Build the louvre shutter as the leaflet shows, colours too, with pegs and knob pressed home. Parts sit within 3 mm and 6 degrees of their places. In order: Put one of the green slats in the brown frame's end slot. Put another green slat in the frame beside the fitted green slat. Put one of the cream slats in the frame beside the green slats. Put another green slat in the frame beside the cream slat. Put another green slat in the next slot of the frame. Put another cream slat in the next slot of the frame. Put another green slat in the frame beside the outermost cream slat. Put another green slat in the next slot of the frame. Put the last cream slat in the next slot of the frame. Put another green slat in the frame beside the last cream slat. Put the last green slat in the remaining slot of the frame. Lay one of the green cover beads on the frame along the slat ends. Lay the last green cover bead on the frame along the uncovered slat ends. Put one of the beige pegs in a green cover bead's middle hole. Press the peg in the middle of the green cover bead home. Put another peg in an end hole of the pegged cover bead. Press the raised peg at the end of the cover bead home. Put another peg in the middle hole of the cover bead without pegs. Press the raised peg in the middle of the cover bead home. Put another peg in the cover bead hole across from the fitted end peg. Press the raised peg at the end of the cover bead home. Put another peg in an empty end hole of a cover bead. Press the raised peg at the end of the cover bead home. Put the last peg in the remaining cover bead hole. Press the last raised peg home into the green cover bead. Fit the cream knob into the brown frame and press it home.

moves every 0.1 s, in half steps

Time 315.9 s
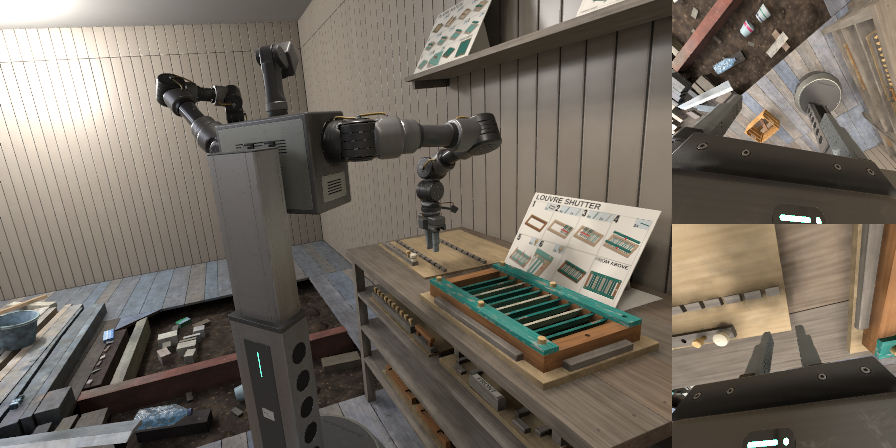C514 R571615585500600499529499404032e601515542 L391527672500600500583500444110e345447629

R452500614e455500608
R458500614
R460500617
R463504611
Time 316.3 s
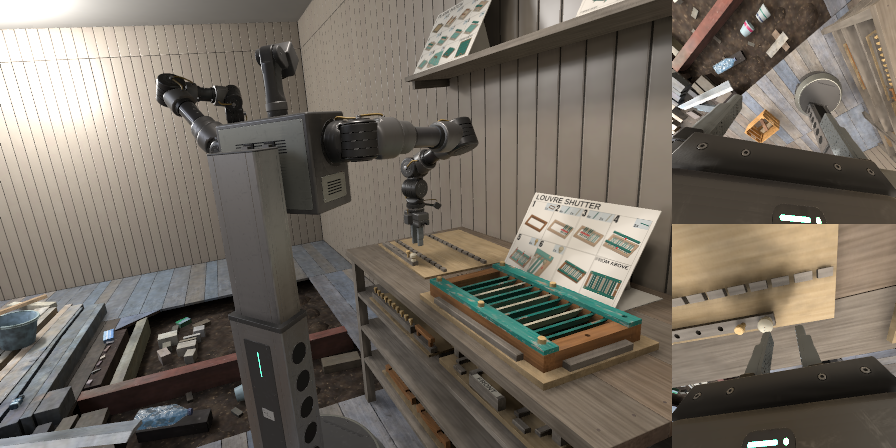C514 R564615605500600499529499404032e591515563 L391527672500600500583500444110e345447629

R466510603
R474522578
R483532553
R491534525
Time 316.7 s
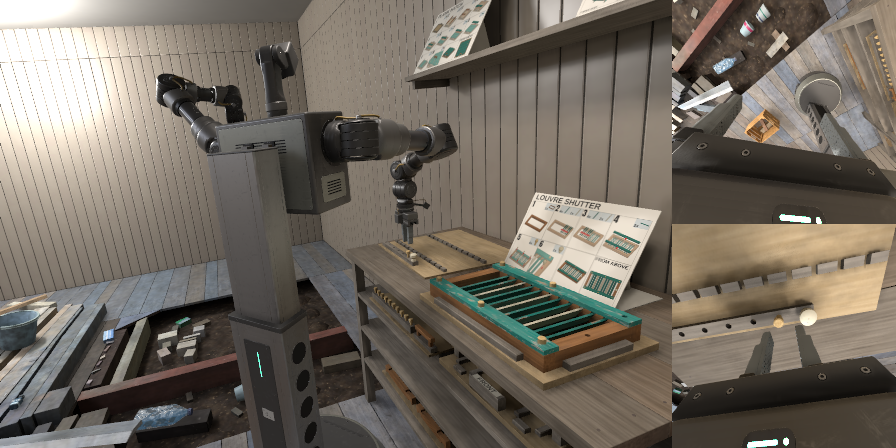C514 R557619624500600499529499404032e580519576 L391527672500600500583500444110e345447629

R497526510
R502516500
R502508500
hold
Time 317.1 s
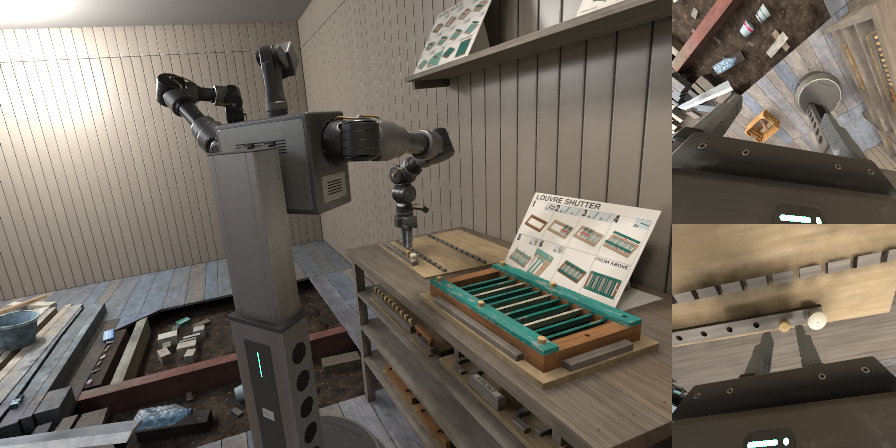C514 R557623625500600500529500404032e578522578 L391527672500600500583500444110e345447629

hold
hold
R500516500
R500532500
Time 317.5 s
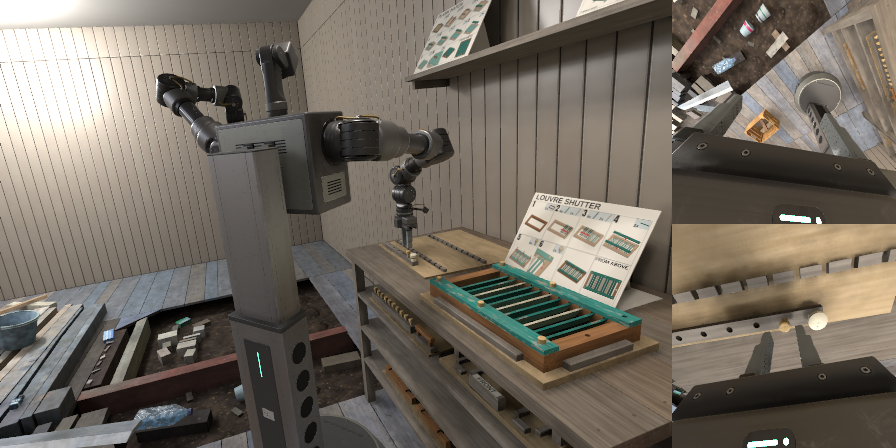C514 R557623625500600500529500404032e578522578 L391527672500600500583500444110e345447629

R500538498
R500528500
R500516500
R500506500
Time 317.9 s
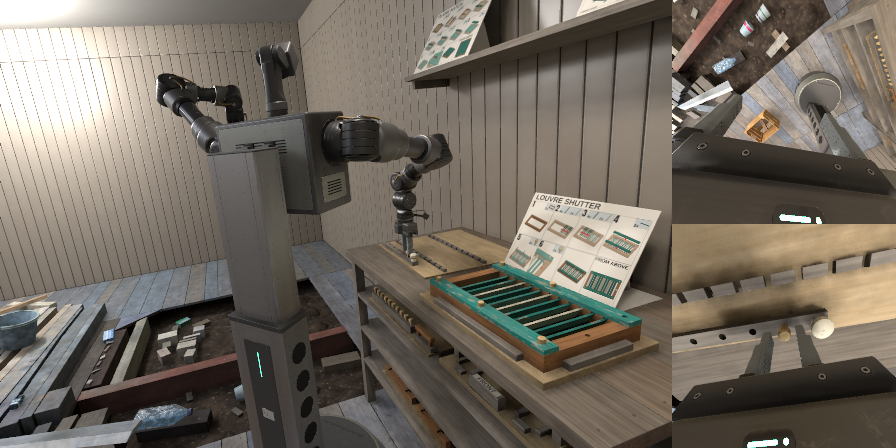C514 R557629625500600500530500404032e577527578 L391527672500600500583500444110e345447629

hold
R502498500500500500468
hold
R500500500
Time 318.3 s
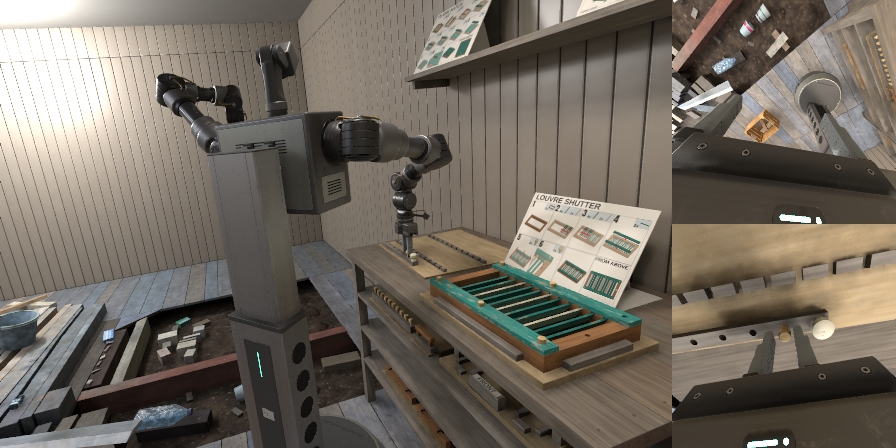C514 R557629625500600500529500404020e577527578 L391527672500600500583500444110e345447629

hold
hold
hold
R500496500
R500478500
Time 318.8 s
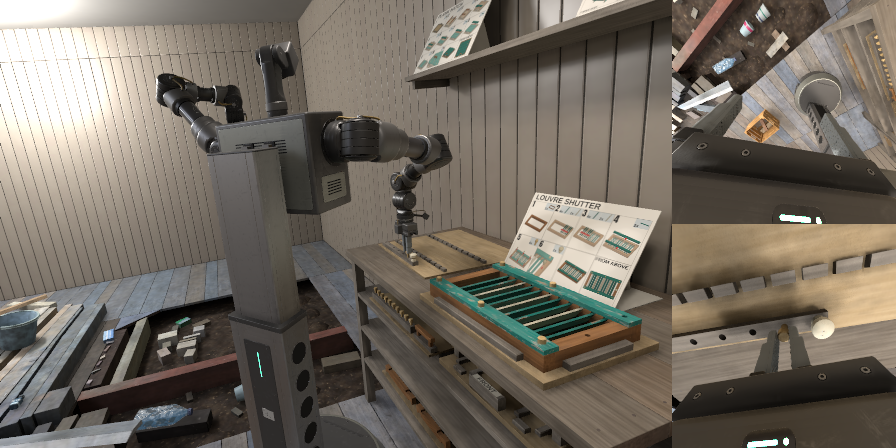C514 R557629625500600500530500404016e577527578 L391527672500600500583500444110e345447629

R500452500e513462495
R502420496e521438488
R507404487e528432481
R517414468e538438464
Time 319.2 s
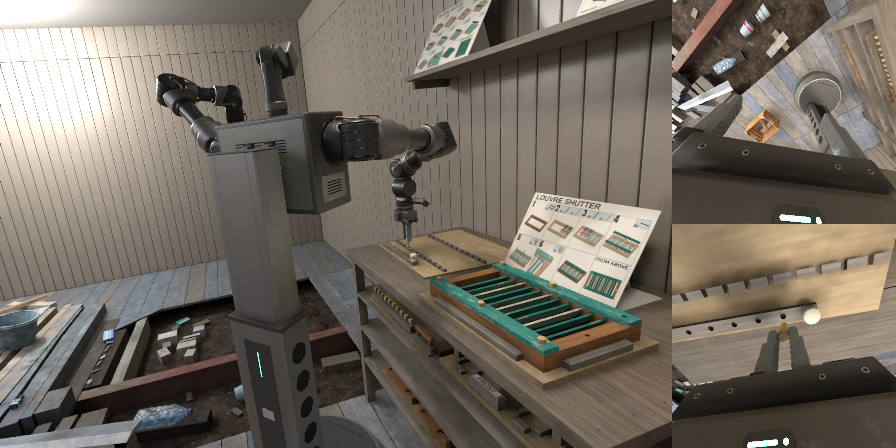C514 R558614624500600500529500404016e580517577 L391527672500600500583500444110e345447629

R530438443
R542468418
R552488401
R557500391
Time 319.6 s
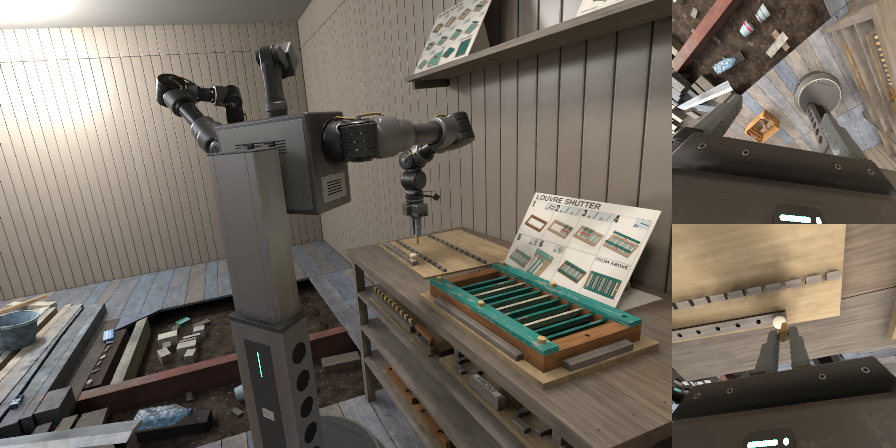C514 R566608608500600500529500404016e591511564 L391527672500600500583500444110e345448629

R559500389
R557500389e549488392
R555500391
R555500391
